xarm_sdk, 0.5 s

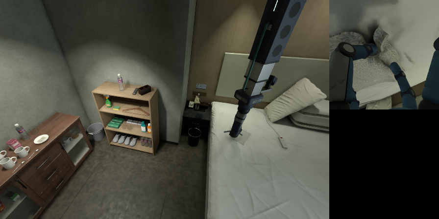R 281 214 26, 25 33 -91, 54 73 42, 40, tips 0 -28 147, 113 0 130, 0 28 147, -113 0 131. Base. Camera -1132 -794 1529, 29 75 -60, 93 -37 0
arm.set_servo_cartesian([281.2, 213.9, 25.6, 155.4, 0.2, 143.6])
arm.set_gripper_position(225)
arm.move_thumb(0.0, -27.9, 146.6)
arm.move_index(113.4, 0.0, 130.3)
arm.move_middle(-0.3, 27.7, 146.8)
arm.move_ring(-112.5, 0.0, 131.1)
base.move(0.0, 0.0, 0.0)

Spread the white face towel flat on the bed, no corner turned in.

arm.set_servo_cartesian([276.5, 212.4, 25.0, 156.0, 0.1, 143.6])
arm.set_gripper_position(227)
arm.move_thumb(0.0, -28.6, 147.1)
arm.move_index(115.0, 0.0, 129.6)
arm.move_middle(-0.3, 28.0, 146.9)
arm.move_ring(-115.1, -0.2, 128.6)
base.move(0.1, 0.0, 0.0)
